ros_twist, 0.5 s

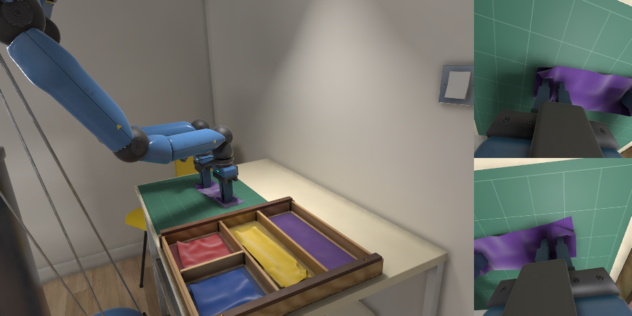R 561 -46 807, 0 0 -100, 9 -100 0, 18. L 541 122 807, 1 0 -100, 9 -100 0, 18. Base. Camera 194 -1021 1286, 37 88 -31, 91 -41 -7

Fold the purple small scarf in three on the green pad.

right_twist: {linear: {x: 0.002, y: -0.011, z: 0.000}, angular: {x: 0.00, y: 0.00, z: 0.00}}
right_gripper: {position: 0.033}
left_twist: {linear: {x: 0.000, y: 0.012, z: -0.002}, angular: {x: 0.00, y: 0.01, z: 0.00}}
left_gripper: {position: 0.033}
cmd_vel: {linear: {x: 0.000, y: 0.000}, angular: {z: 0.000}}
